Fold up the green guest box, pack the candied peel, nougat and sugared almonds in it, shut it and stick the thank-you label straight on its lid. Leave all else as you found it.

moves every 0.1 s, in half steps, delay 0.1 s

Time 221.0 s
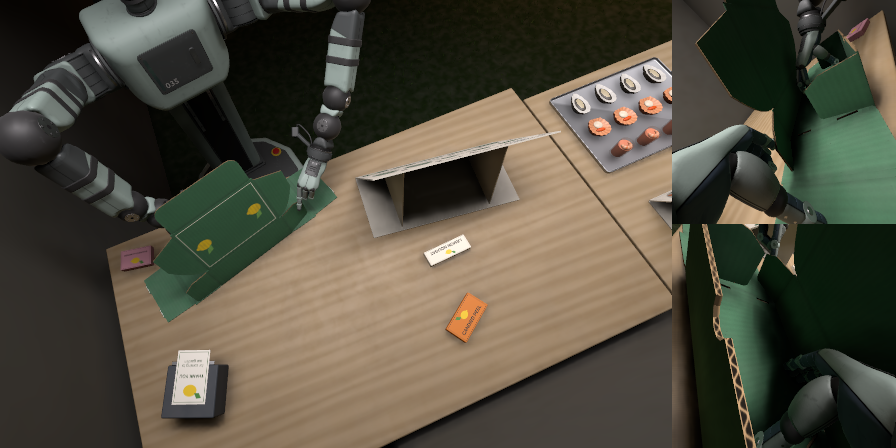C569 R411731328504600498594496465081t512488602i518589604m503589605r490590603e362619340 L465724362480596480528525593060t513510603i510412604m505463562r491466556e500635440

R496514501 L456496494501512483500
R497514500t501505501 L458496490501512483500i508497500
R499512499t502505501m500502501r500501499 L461496487499512484500
Rt503505501m500504501r499502499 L462498486501512486500i509495499
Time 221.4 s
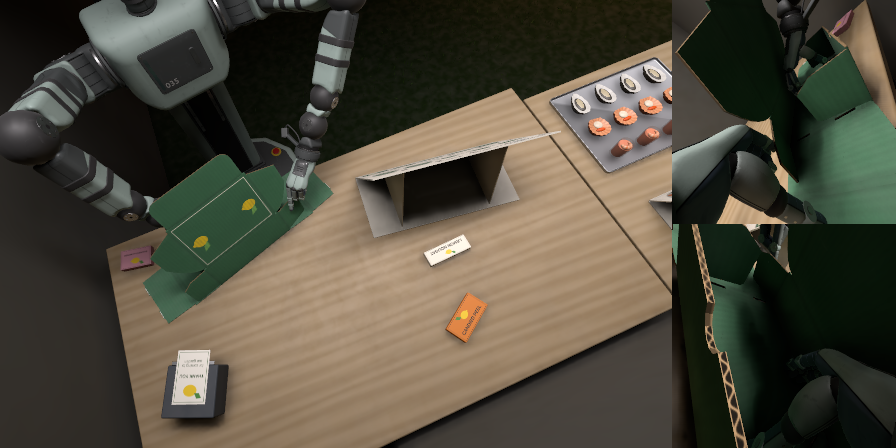C569 R411731328504600498594495465081t511489602i518589604m504586605r490589603e362619340 L460723361492598480535522591059t513510603i509414604m505464562r491466556e497631435

Rt504504501m499506501 L464498482499514487500i510495499
Rm499507501 L468496478496516487500i510496499
R500510500t505504501m499506500r499503499 L471498475498516489500i509494499
Rt506504501m499505500r500503498 L474496472496514490500
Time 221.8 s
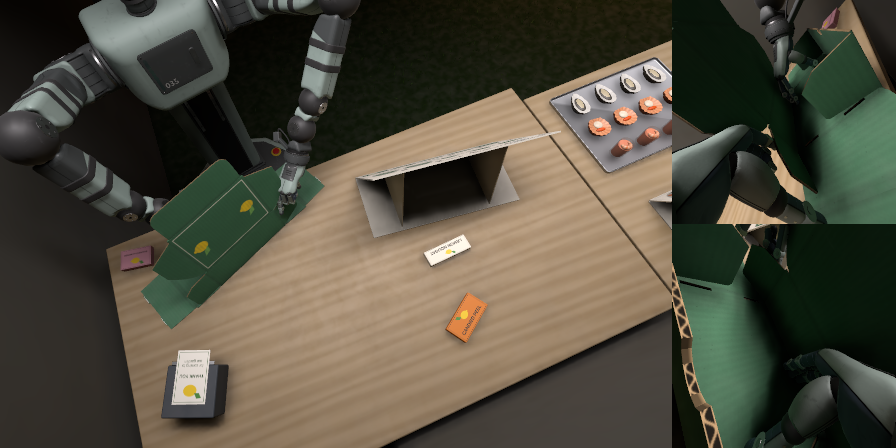C569 R411731328504600497594495465081t509490602i518589604m504588606r489589603e362619340 L455722357501597478544520588059t513510603i514414605m505464562r491466556e494629429

Rt507503501m500504499r500503498 L476498474497512491500i505493498
Rt508503501m501503499 L477496478500510494500
R503510506t509503501m502501499 Li505493497
Rt510503501r500503499 Li504494498
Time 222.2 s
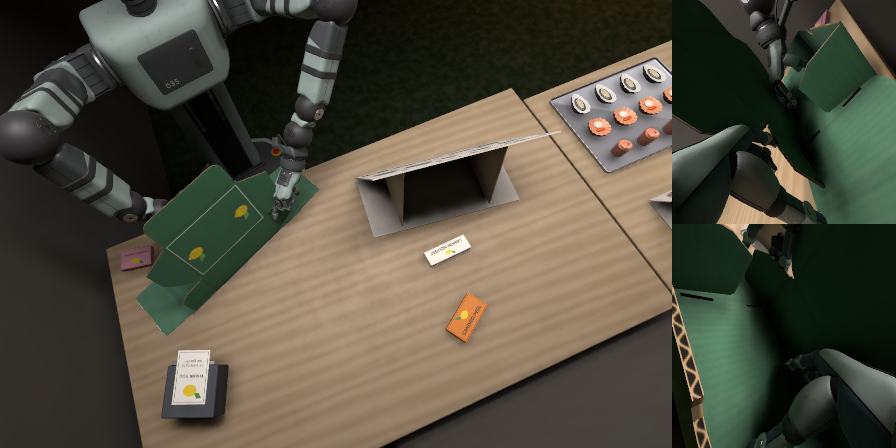C569 R410731327503600497594496465081t509490602i518589604m501592606r489590602e362619340 L453722352504597475550520584060t513510603i516412604m505464562r491466556e491629425

Rt511503501m503500499
Rt512503501
Rt513503501m503499500r500502500 Li503494498
Rm503499500
R503510506t513503501r501501500 Li502494497
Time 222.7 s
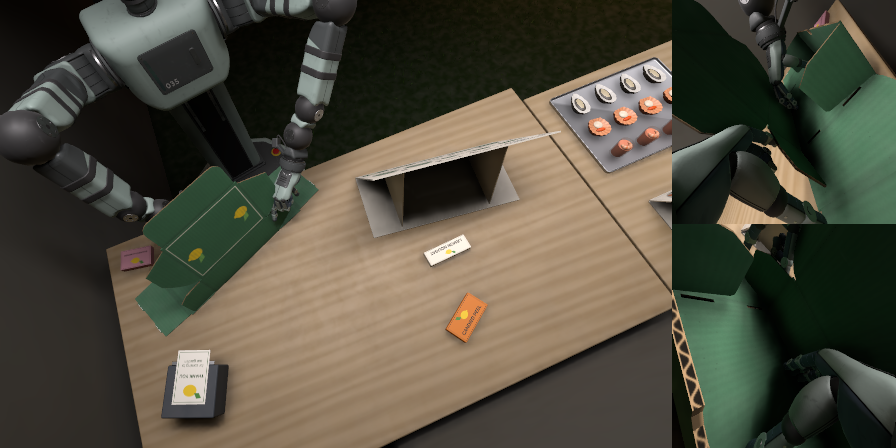C569 R410731327503600498594496465081t509490602i518589604m503592605r489591601e362619340 L453722352504597475551520584060t513510603i516411604m505464562r491466556e491629425

Rt512503501m502499500
Rr501500500 Li501494498
L486496494i501495498
R501512507 Li500495498
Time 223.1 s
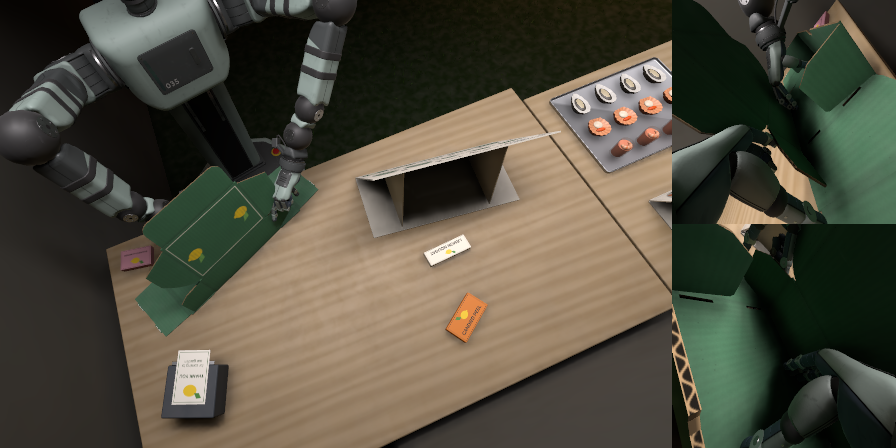C569 R411731327503600498594496465081t515489602i518589604m504590605r490592602e362619340 L453722352504597475551520584061t513510603i515410604m505464562r491466556e491629425

Rt508504501r500499500 Li500495498
Rt507504501 L486496494500502497500
hold
Rt506505501 Li501497499
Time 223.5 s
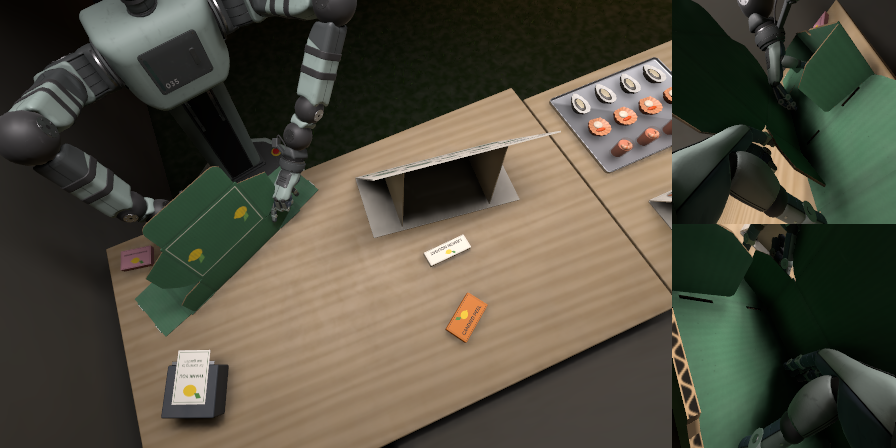C569 R411731327504600497594496465081t515488602i518589604m503589605r490591602e362619340 L453722352504597475551520584062t513510603i513409603m505464562r491466556e491629425

Li501498499
Rt506505501
Rt505504501 Li501498499
hold
Li502497499
R500512506t505504501 L492494497
Rt504505501 L503494503
L515494510503500500500e511498517
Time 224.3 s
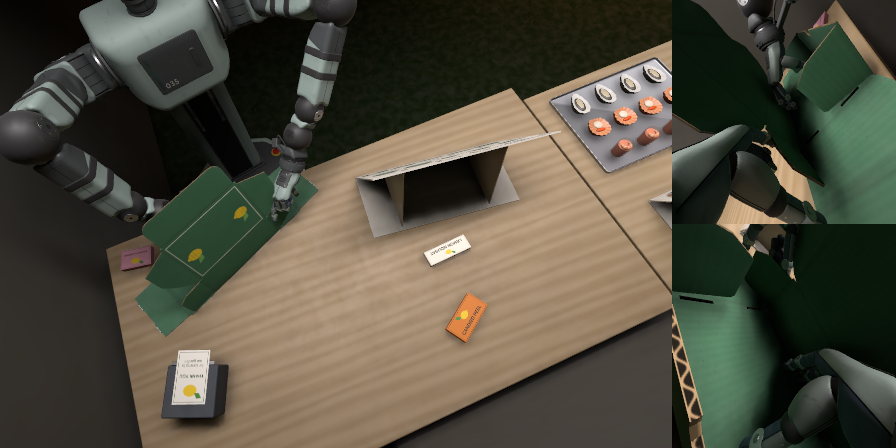C569 R411731327504600498594496465081t514489602i518589604m503590605r490590602e362619340 L453722352504597474551520583061t513510603i512411603m505464562r491466556e491629425

L529494517503496503500
Rt503505500 L536496521505494509500
Rt502504500m499500500 L542502524508490514500i501500500
R501510504 L542504521509486519500i499502501
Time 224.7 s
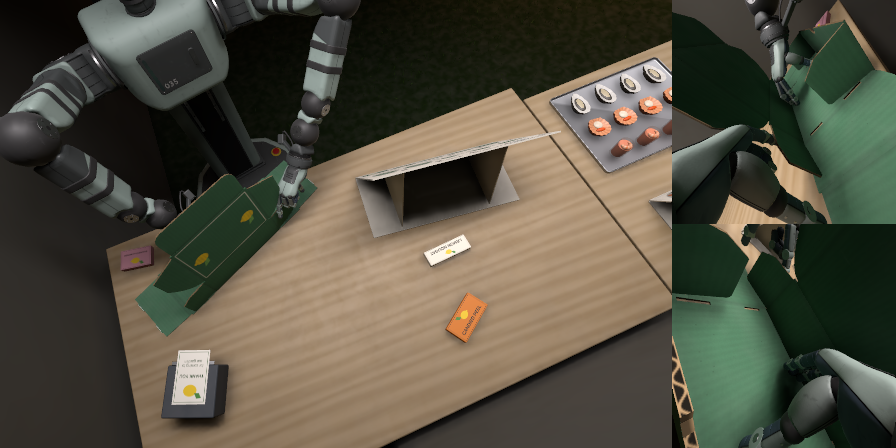C569 R411731327503600498594497465081t515489603i518589604m505590605r490590602e362619340 L457721355503597476550519585062t513510603i514408602m505464562r491466556e494629430

R501512504t502505501m499499500 L539504518511486520500i499503501
Rt502505501 L532506517511488520500
L528508515511490520500
Rt502506502 L524510514512492519500
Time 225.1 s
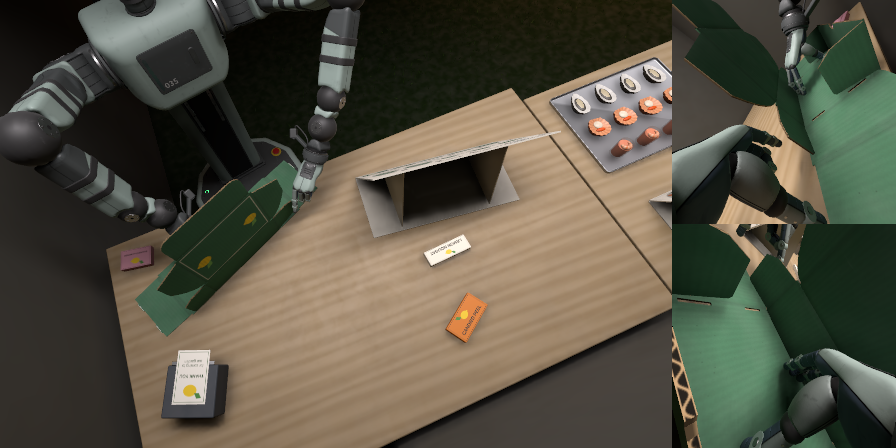C569 R411731328503600498594497465081t514488602i518589604m504590605r490590602e363619340 L466722360490598484538519591061t513510603i513411604m505464562r491466556e498631437

Rm500499501 L519508512511494515500
R499512501 L511504509505496509500
Rt501507502 L504502504503498503500
Rt501507501
